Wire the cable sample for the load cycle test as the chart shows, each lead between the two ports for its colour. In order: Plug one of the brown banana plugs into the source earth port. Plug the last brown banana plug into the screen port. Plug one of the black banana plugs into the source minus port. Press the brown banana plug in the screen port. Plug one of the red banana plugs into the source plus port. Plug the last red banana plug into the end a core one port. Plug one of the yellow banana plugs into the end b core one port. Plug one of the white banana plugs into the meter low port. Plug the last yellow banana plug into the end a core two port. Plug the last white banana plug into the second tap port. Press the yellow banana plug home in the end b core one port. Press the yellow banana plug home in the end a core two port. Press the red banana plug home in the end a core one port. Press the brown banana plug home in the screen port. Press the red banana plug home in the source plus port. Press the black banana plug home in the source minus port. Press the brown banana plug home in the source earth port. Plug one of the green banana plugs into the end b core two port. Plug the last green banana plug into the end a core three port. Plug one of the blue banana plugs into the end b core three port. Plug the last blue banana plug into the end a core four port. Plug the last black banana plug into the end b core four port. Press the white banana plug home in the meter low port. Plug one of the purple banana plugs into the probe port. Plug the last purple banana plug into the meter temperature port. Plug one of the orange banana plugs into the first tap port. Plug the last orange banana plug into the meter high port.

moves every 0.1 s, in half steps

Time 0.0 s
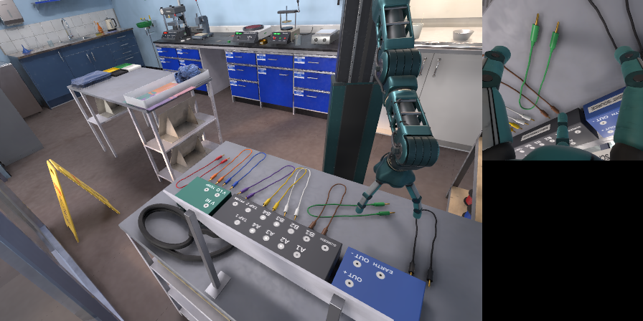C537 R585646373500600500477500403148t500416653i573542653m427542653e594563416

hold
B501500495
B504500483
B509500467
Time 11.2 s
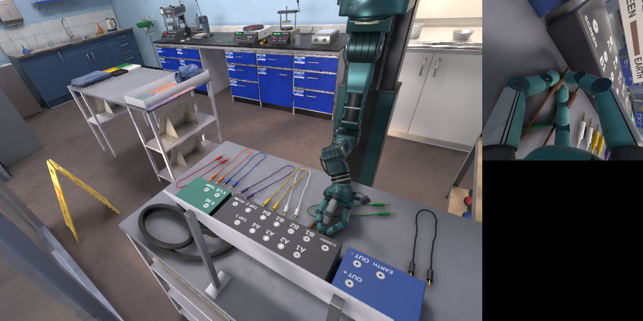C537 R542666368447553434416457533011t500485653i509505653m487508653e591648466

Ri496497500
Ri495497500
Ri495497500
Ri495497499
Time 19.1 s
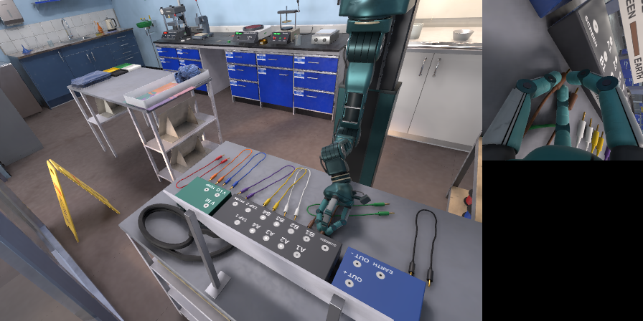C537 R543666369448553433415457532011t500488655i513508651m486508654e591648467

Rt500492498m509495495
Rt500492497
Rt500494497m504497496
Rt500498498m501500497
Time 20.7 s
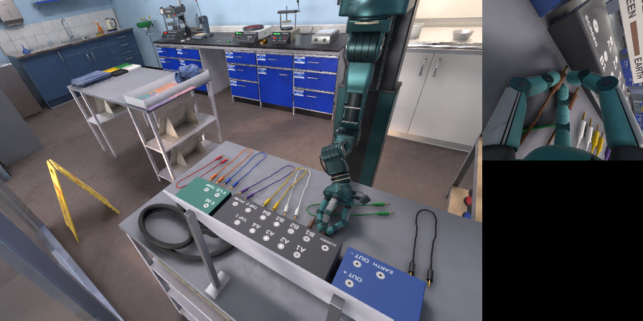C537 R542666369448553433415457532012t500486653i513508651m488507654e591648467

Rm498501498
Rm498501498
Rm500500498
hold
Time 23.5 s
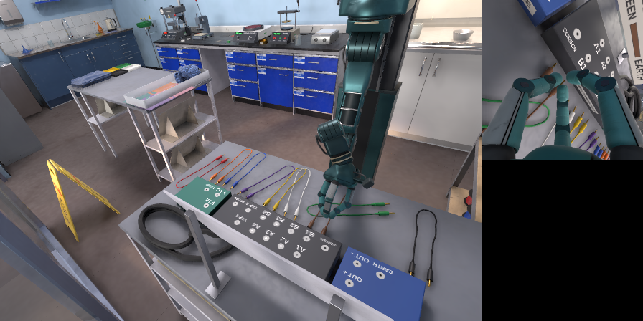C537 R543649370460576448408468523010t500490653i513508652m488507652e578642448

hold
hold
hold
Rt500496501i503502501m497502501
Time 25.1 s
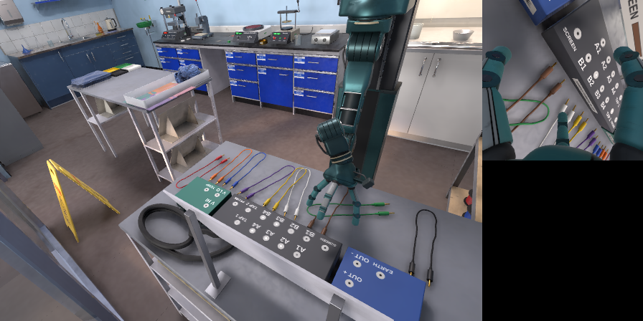C537 R543649370461577449408468522144t500420653i570540653m431540653e577641446

R498508498500498500500t500512500i490494500m510494500
R498508500t500508500i491495500m510494500
R498506498t500505500i491495500m510494500
R496506498500498500500t500505500i490494500m510494500
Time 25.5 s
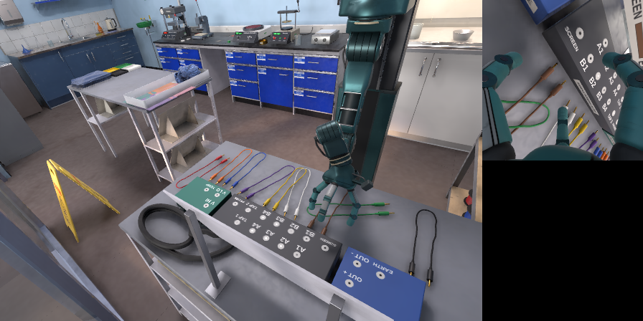C537 R543651369461577449408468521116t500432653i558533653m444532653e578641446

R496506498t500505500i491495500m510494500
R498508498t500507500i490494500m510494500
R498508498500498500500t500508500i490494500m510494500
R498508498t500508500i490494500m510494500
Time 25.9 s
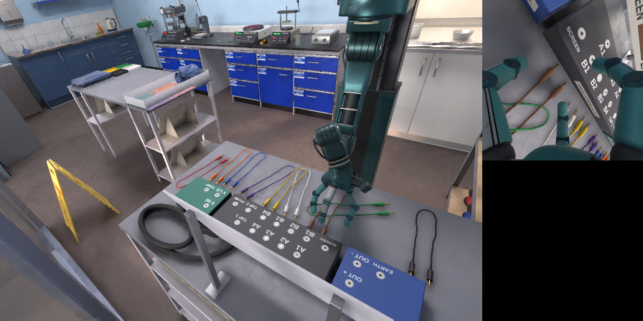C537 R542652369462577448407468520092t500440653i546526653m456525653e577641447

R498508498t500508500i490494498m510494495
R498508498500498500500t500508500i490494493m510494490
R498508498t500509499i490494488m510494486
R498508498t500510498i489494486m510494489
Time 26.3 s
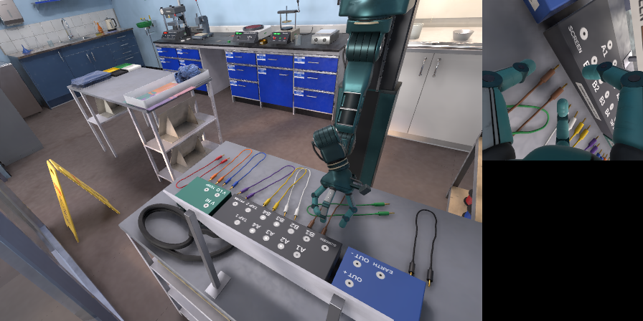C537 R542654368463577448407468519067t500449653i533519646m468518643e577641447

R498506498500498500500t500512492i490494490m510494493
R498506500t500511489i491495495m509495497
R498508500t500512487i492495499m505497499
R498508498500498500500t500511491i495497500m505497500
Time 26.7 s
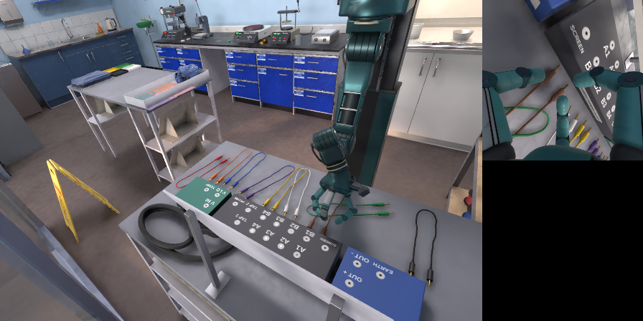C537 R542656368463577448407468518040t500465641i522513636m479512636e578642447

Rt500509495i496498500
Rt500507499
R500500500t500505500i498499500
Rt500505500
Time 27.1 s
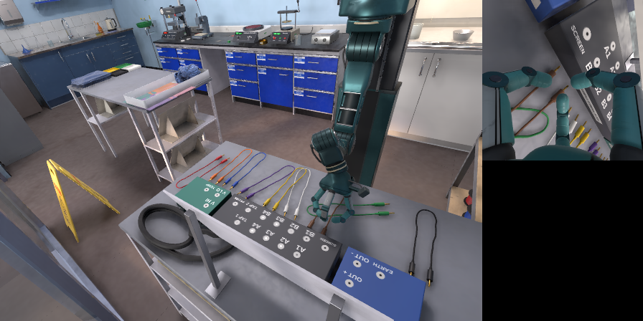C537 R541656368463577447407468517027t500476637i518510636m482510637e577642447

Rt500502499i499499499m501499499
Rt500501500i499500500m501500500
Rt500501499i498499499m502499499
Rt500503499i496497498m504497498
Rt500502500i501500500m499500500
Rt500501501i502501501
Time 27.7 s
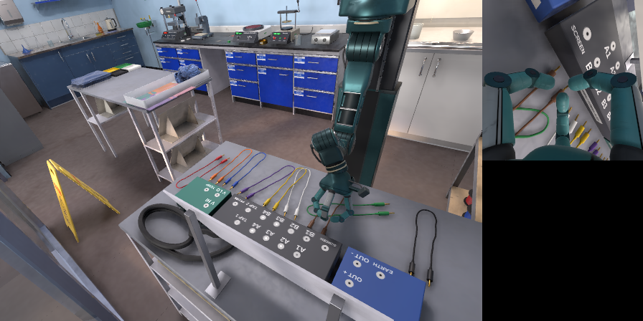C537 R541656368463577447407468517021t500479635i515509635m485509635e577642447

R498508498502500498500
R498518496502500496500
R496524496504500496500
R496524496504500496500
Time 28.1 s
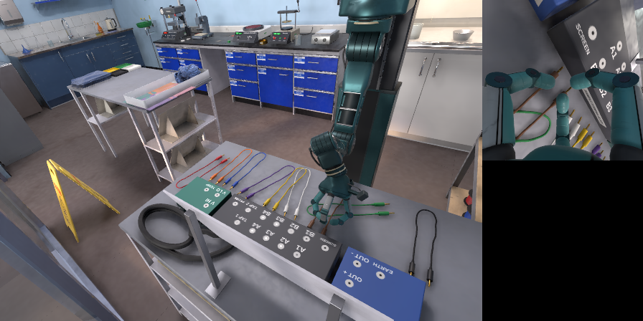C537 R541659367465578449406469517024t500480636i518510636m482510636e577641447

R496524494504500496500
R496524494504500496500
R496522494504500498500
R496522496504500498500
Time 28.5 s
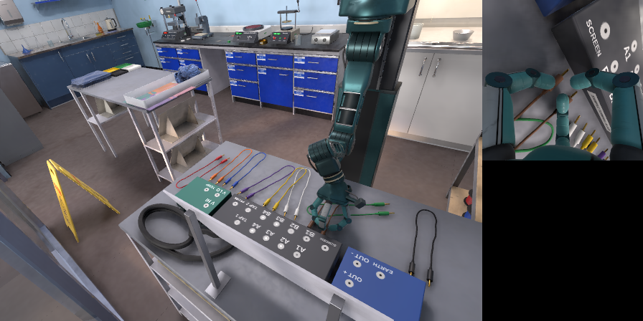C537 R540665366467581451406471516024t500480637i518510636m482510636e577641446

R498520498504500498500
R498516500
R500514500
R500516500
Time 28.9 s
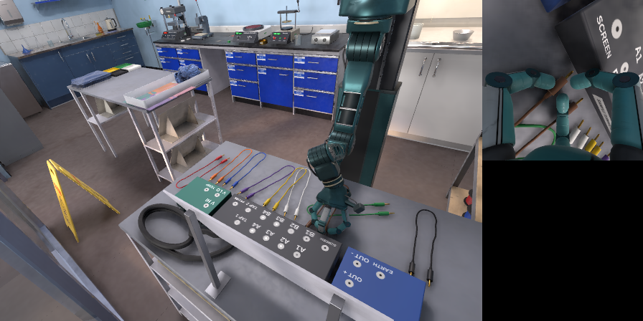C537 R540668366467582453405471515024t500480637i518510636m483510636e577641446

R500510500
hold
hold
hold
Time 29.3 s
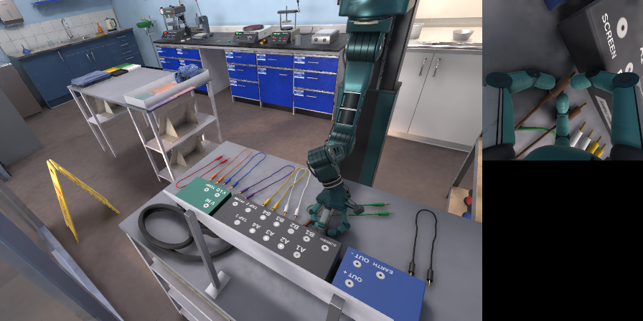C537 R540669366467582453405471515024t500480636i518510636m483510636e577641446

Rm499500501
hold
hold
hold
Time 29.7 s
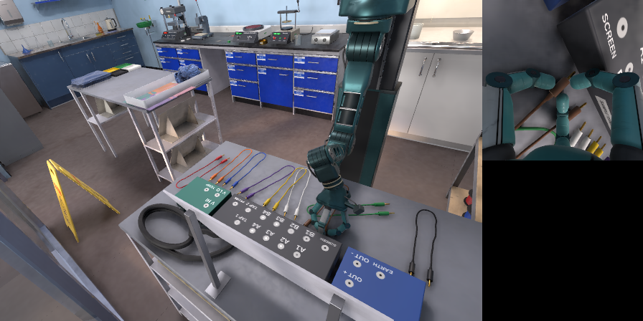C537 R540669366467582453405471515024t500480636i518510636m483510636e577641446

hold
Rm500500501
R500504500t500505500i496498500m504498500
hold
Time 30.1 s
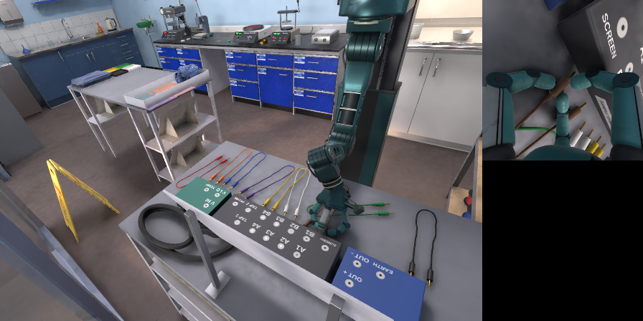C537 R540669366467582453405471515022t500481636i517510636m483510637e577641446

Rt500505500i496498500m504497500
Rt500504500i496497500m504498500
Rt500504500i496498500m504498500
Rt500499500i496497500m499500500
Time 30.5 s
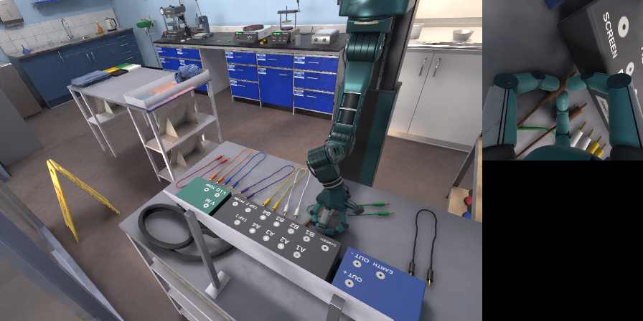C537 R540669366467582453406471515012t500486637i512507637m487507637e577641446

Ri496497500
Rt500501499i499500500m502499499
R500504500t500504498i497498497m505497497
Rt500505498i496498497m506496497
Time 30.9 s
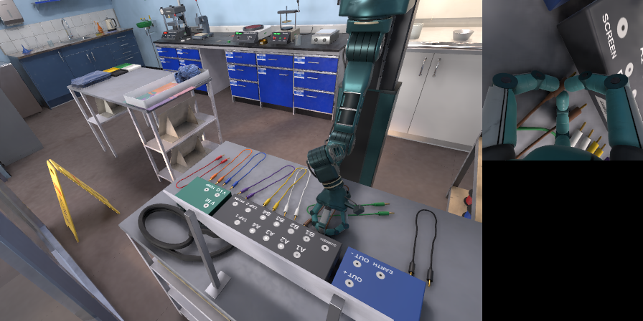C537 R540669366467582453406471515011t500486637i510506636m487508637e577641446

hold
Ri498499499
Rt500504497
Ri501500501m505497496
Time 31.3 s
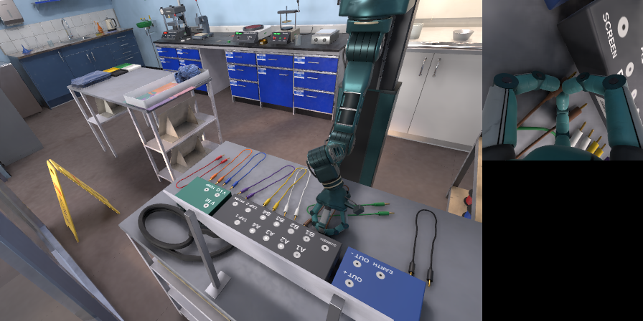C537 R540669366467582453406471515008t500486637i508504634m487507637e577641446

hold
hold
R500496500
R500488500t500504497i501501502m505496496
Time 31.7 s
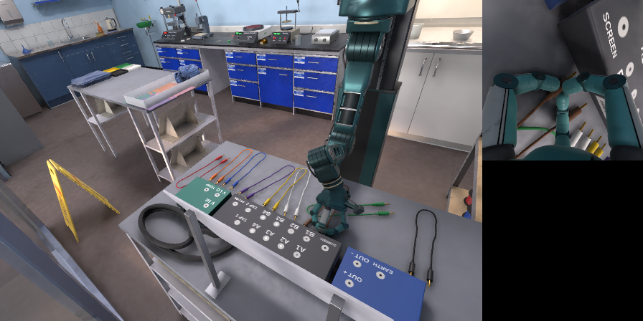C537 R540669366467582453405471515008t500486637i508504634m487507637e577641446

R500482498i502501502m505497496
R500482498t500503498m504497497
R500488500m504497497
Rm504497497
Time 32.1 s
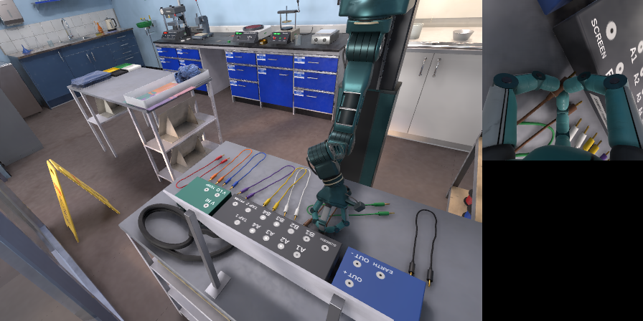C537 R540666366467582453405471515009t500486637i509505635m487507637e576641445

Rm504497497
hold
hold
hold
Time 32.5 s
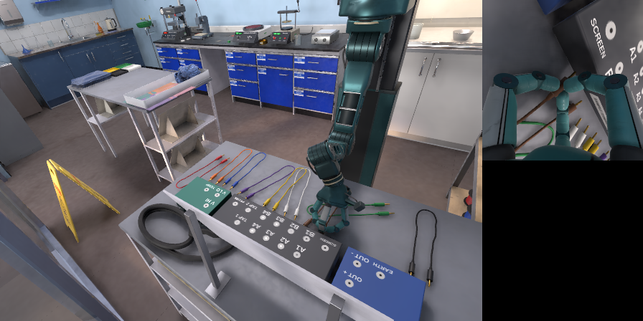C537 R540666366467582453405471515009t500486637i509505636m487507637e576641445

hold
hold
hold
hold
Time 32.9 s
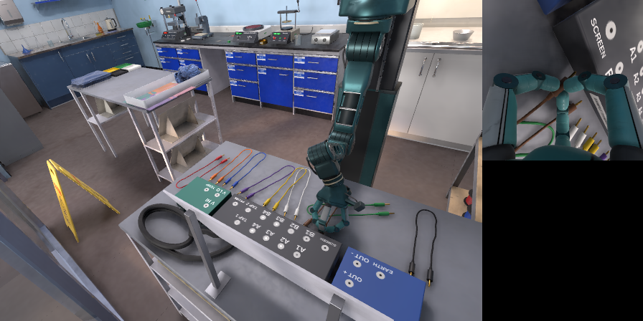C537 R540666366467582453405471515009t500486637i509505636m487507637e576641445

hold
hold
hold
hold
hold
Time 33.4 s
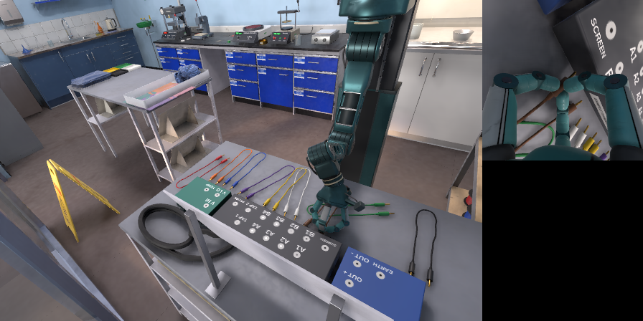C537 R540666366467582453405471515009t500486637i509505636m487507637e576641445

R500506500
R500512500
R500516500
R500514500
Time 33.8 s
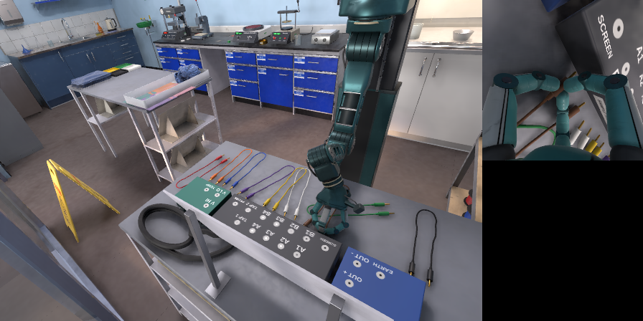C537 R540668366467582453405471515009t500486637i509505636m487507637e576641446

R500508500
hold
Ri499499499m503497498
hold
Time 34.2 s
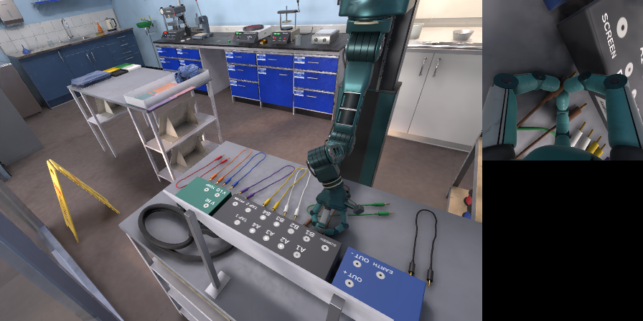C537 R540669366467582453405471515009t500486637i509505635m487507637e577641446

Ri499500500m503497498
Rm504497497
Rm503498498
Rt500501499m501499499
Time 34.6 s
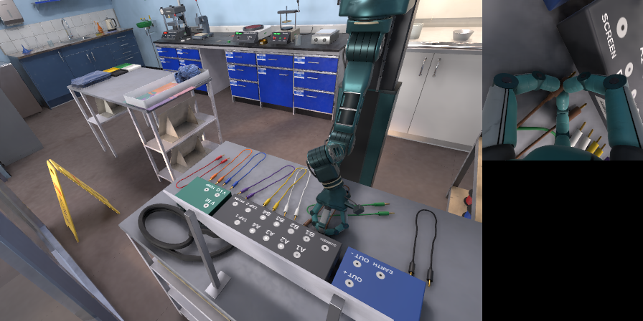C537 R540669366467582453405471515009t500486637i509505635m487507637e577641446

Rt500499500i501500500m499500500
Rt500498500i502501500m499501500
Rt500498500m498501500
Rt500497500i503502500m497502500
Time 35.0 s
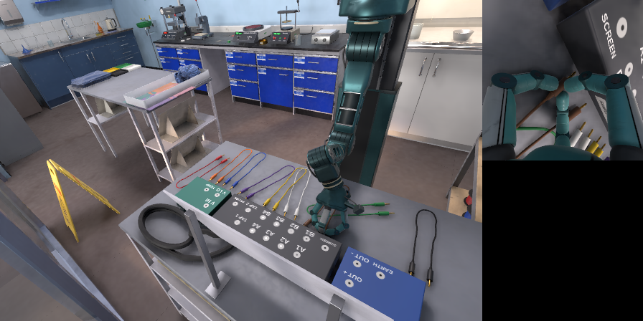C537 R540669366467582453405471515013t500484637i510506635m486508637e577641446

Rt500496500i505503500m497502500
Ri505503501
hold
hold
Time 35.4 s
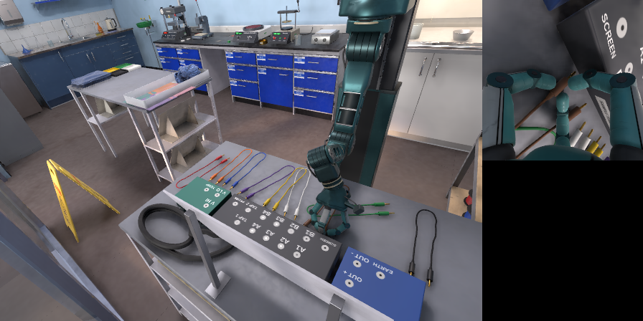C537 R540669366467582453405471515020t500481637i515509636m483510637e577641446

hold
R502490502
R504482506
R504476506
